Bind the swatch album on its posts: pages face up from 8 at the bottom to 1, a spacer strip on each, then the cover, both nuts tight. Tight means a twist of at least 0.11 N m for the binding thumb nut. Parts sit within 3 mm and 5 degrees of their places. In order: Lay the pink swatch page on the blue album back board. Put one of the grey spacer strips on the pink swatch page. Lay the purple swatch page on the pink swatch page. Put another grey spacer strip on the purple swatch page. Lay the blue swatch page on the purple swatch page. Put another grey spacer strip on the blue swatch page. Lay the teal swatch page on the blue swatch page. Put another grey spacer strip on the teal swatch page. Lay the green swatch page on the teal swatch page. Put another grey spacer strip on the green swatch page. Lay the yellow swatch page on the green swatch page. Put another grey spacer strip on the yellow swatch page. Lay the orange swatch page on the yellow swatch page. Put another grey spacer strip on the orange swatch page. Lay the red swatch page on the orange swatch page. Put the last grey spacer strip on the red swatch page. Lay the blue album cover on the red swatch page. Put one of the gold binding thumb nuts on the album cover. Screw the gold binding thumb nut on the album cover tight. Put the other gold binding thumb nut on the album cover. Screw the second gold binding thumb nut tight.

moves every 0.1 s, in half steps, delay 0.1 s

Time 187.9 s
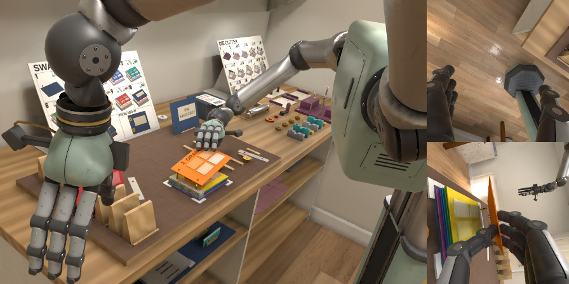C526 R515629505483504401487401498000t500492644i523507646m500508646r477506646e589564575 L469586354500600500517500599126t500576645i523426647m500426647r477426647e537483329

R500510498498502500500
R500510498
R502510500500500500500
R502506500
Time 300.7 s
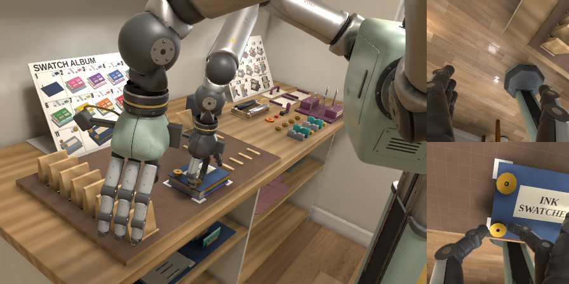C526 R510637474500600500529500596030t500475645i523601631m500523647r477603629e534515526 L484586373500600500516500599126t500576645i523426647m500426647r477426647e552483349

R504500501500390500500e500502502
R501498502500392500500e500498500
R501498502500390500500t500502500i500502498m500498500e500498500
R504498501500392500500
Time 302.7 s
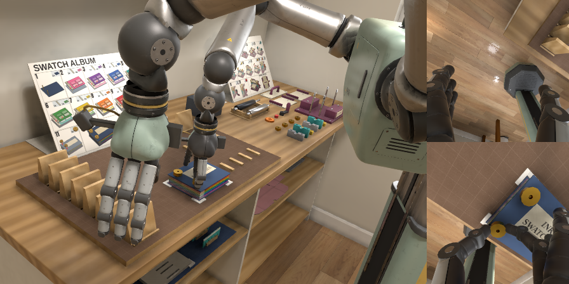C526 R510637474500600500496500600020t500480644i523588641m500518646r477582644e533522531 L484587373500600500516500599126t500576645i523426647m500426647r477426647e552483349

R502500500500606500500
R502500499500608500500i500501499r500498501
R504500499500606502500i500502499r500497501
R504500499500606502500
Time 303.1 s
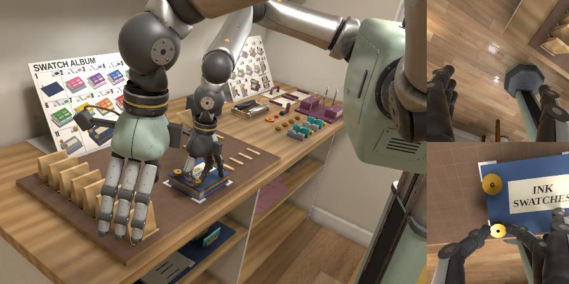C526 R510637474500600500570500572020t500480644i523587642m500518646r477581644e532528534 L484586373500600500516500599126t500576645i523426647m500426647r477426647e552483349

R502500500500608500500i500499500e499524506
R502500500500604500500i500499500
R502500499500604500500e499510498
R502500500500606500500i500496502e499500496
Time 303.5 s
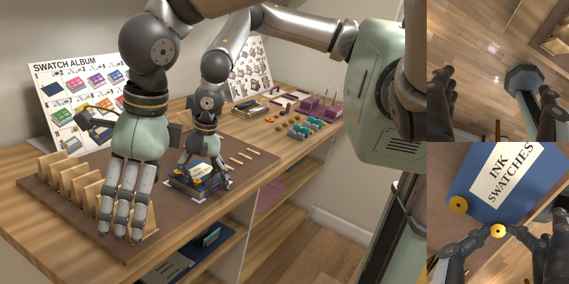C526 R510637474500600500600500499019t500480644i523586641m500518646r477578645e532534536 L484587373500600500516500599126t500576645i523426647m500426647r477426647e552483349

R502498500500608500500
R502498500500608500500i500494503e500504502
R502500500500606500500e499502496
R502500500500606502500e499496494
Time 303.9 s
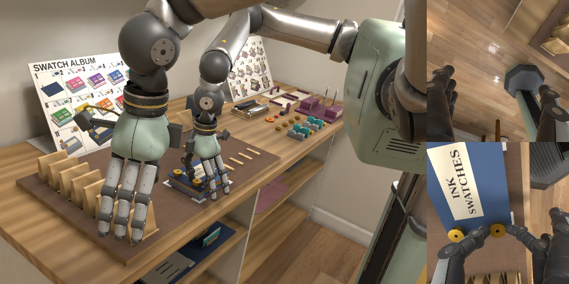C526 R510637473500600500568500426019t500480644i523583643m500517646r477578645e532534536 L484587373500600500516500599126t500576645i523426647m500426647r477426647e552483349

R502498500500608502500i500497501e500502500
R502498500500608500500e500504502
R501500502500608500500e499500496
R501498502500606500500
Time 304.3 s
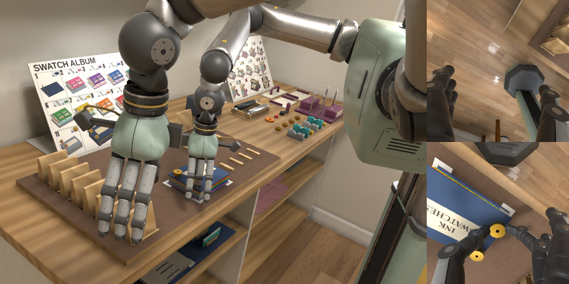C526 R510637473500600501493501400019t500480644i523579645m500517646r477578645e532534536 L484586373500600500516500599126t500576645i523426647m500426647r477426647e552483349

R501498502500606500500e500500500
R501500502500604500500t500506498m500492497e500496500
R501500502500608502500t500502499m500498499
R504500501500588502500t500499500m500501500
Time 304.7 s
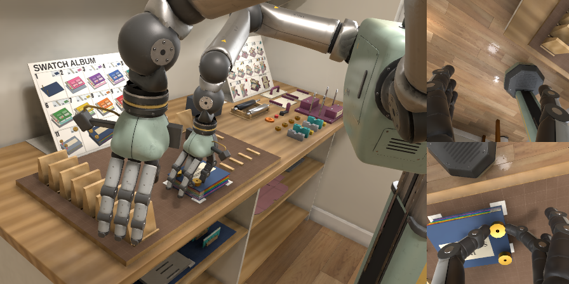C526 R510637473501600501424501436020t500480644i523578645m500517646r477578645e532534536 L484587373500600500516500599126t500576645i523426647m500426647r477426647e552483349

R504500501500506500500
R504500501500428500500t500499500e499480489
R502500500500396500500t500498500m500501500
R502498500500390500500t500498500
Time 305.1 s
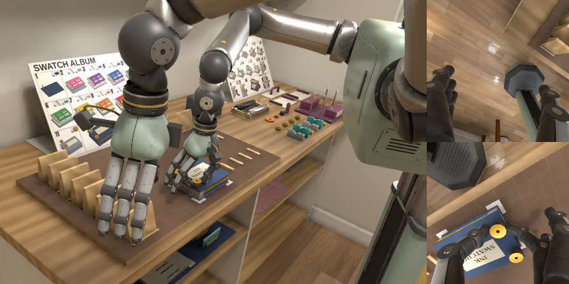C526 R510637473500600500417500444023t500479644i523578645m500519646r477578645e532535537 L484587373500600500516500599126t500576645i523426647m500426647r477426647e552483349

R503498503500392500500t500498500m500501500e499472485
R501498502500394500500
R501498502500392500500i500508496m500501500r500508496
R502498500500390500500i500516491m500502500r500516491e500472482
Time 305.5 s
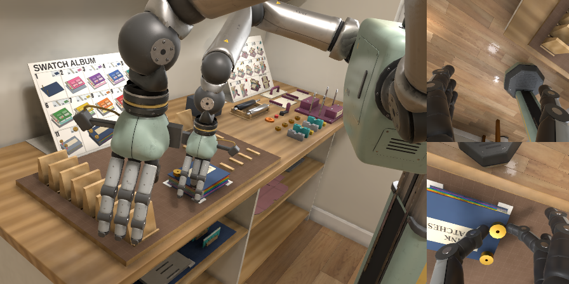C526 R510637473500600501486501401026t500477644i523578645m500520646r477578645e532529534 L484586373500600500516500599126t500576645i523426647m500426647r477426647e552483349

R502498500500390500500t500499500i500516490r500517490
R503498503500394500500i500515490r500515490
R503500503500392500500i500510493r500510492e502472482
R501500502500390500500i500507495m500501501r500507494
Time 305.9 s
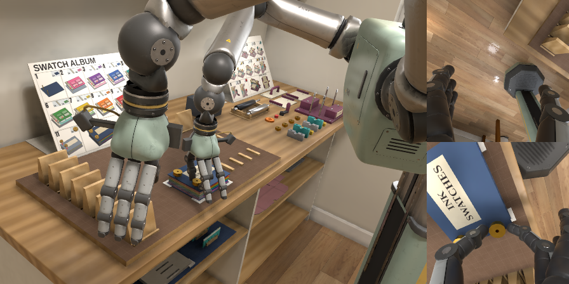C526 R510637473500600501563501422028t500476644i523595635m500522646r477595635e532523531 L484587373500600500516500599126t500576645i523426647m500426647r477426647e552483349

R502498500500392500500i500503497e504468476
R502498500500392500500
R501498502500390500500i500501499e501490488
R503498503500390500500
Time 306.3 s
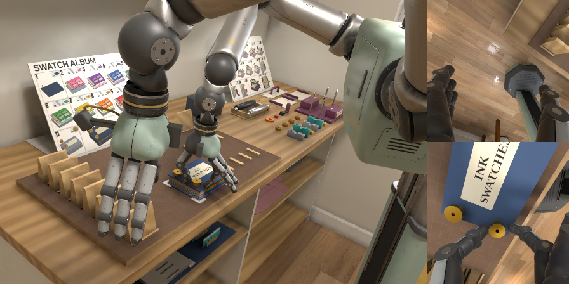C526 R510637473499600500600501495030t500476644i523600632m500523647r477601630e533516526 L484587373500600500516500599126t500576645i523426647m500426647r477426647e552483349

R501498502500392500500i500503498e500502500
R502498500500394500500i500504496
R502498500500394500500i500502498r500501500e500502502
R502496500500390500500e499504504
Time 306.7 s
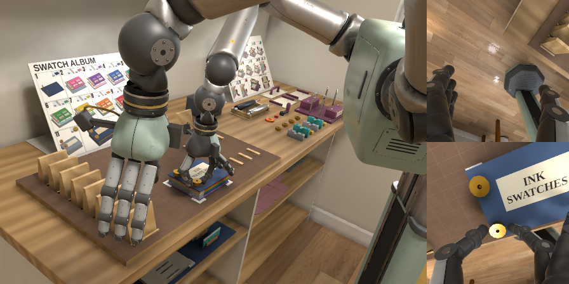C526 R510637474500600500572500570030t500476644i523601631m500523647r477602629e534515525 L484587373500600500516500599126t500576645i523426647m500426647r477426647e552483349

R501500502500392500500e499502504
R501498502500392500500e499506506
R502498500500392500500
R502500500500390500500e499502498
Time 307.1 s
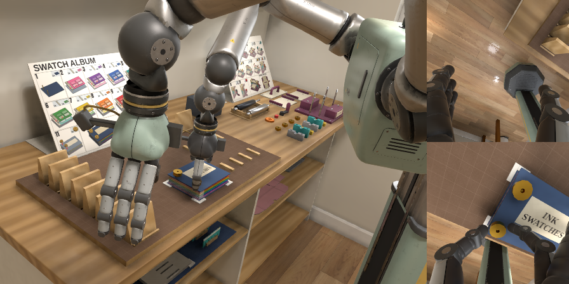C526 R510637474500600500497500600030t500476644i523602629m500523647r477603629e534515526 L484587373500600500516500599126t500576645i523426647m500426647r477426647e552483349

R502498500500392500500
R503498503500392500500t500501501m500497500
R502498500500390500500t500504501m500495500
R502500500500402500500
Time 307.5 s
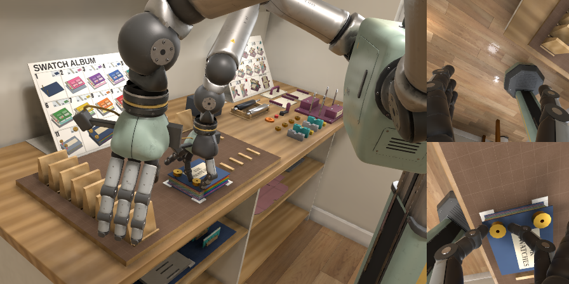C526 R510637473500600500424500565029t500476645i523602629m500523647r477603629e534513524 L484587373500600500516500599126t500576645i523426647m500426647r477426647e552483349

R502498500500442500500t500503499i500499501m500494498r500499501
R503498503500482500500t500502500i500501500m500499500r500500499
Rr500500499
Rt500501500r500501499
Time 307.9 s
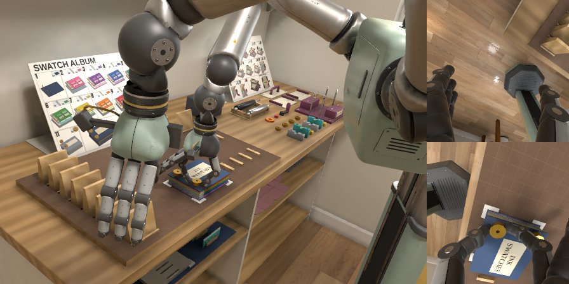C526 R510637473500600500403500523022t500479645i523602629m500519647r477602630e535510520 L484587373500600500516500599126t500576645i523426647m500426647r477426647e552483349

R502498500500512500500
R502498500500552500500m500499499
R501498502500590500500t500501500m500498499
R501498502500606500500
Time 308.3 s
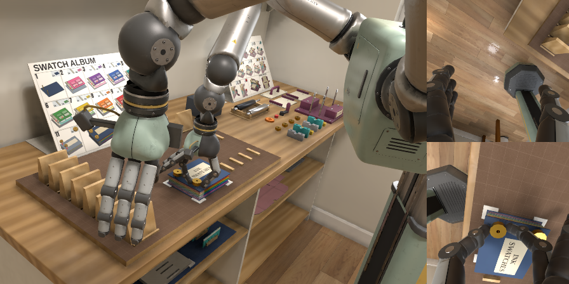C526 R510637473500600500408500539023t500479645i523602630m500520647r477603628e534511521 L484587373500600500516500599126t500576645i523426647m500426647r477426647e552483349

R503498503500606502500
R503498503500608502500t500502499
R502500500500608502500m500497499
R502500500500608500500
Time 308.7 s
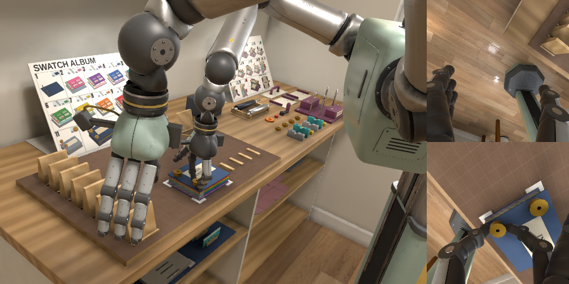C526 R510637474500600500466500594022t500479645i523602630m500519647r477603629e533518528 L484587373500600500516500599126t500576645i523426647m500426647r477426647e552483349

R502498500500608500500t500502499
R502498500500608500500
R504498501500606502500e498526510
R504498501500608502500
